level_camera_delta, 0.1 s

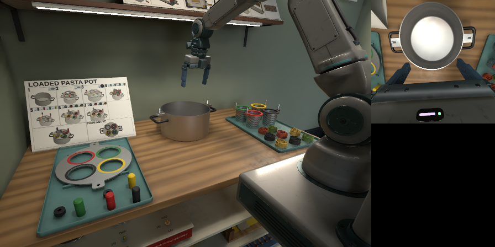R 44 163 889, -10 99 14, 81 0 58, 110. Base. Camera 1308, 1 38 93, 100 -2 0

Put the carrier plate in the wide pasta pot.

R467495472500496500497 B500500500
